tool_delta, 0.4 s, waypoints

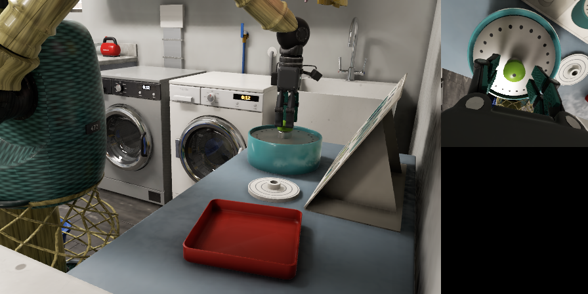R 192 247 1008, 0 100 0, -32 0 -95, 64. Camera 379, 1 32 95, 100 -2 0

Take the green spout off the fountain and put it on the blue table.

R499500513500500500500
